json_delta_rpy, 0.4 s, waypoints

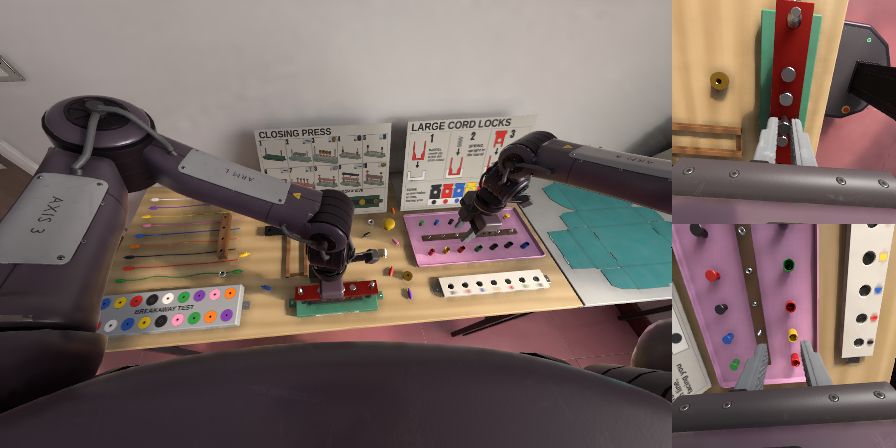R 475 -385 109, 0 0 -100, -100 -5 0, 37. L 319 4 117, 0 0 -100, -100 -6 0, 13. Base. Head -2 56. Camera 127 -4 690, 55 -1 -83, -3 -100 0

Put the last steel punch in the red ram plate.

{"right": {"position": {"x": -0.1, "y": -0.3, "z": -0.1}, "rotation": {"roll": -0.1, "pitch": 0.0, "yaw": 0.0}}, "left": {"position": {"x": 0.0, "y": -0.8, "z": -9.7}, "rotation": {"roll": -0.3, "pitch": 0.1, "yaw": 0.0}, "grip": 0.00}, "base": {"forward": 0.0, "left": -0.1, "turn_left": 0.0}, "head": {"pan": -0.1, "tilt": 0.0}}
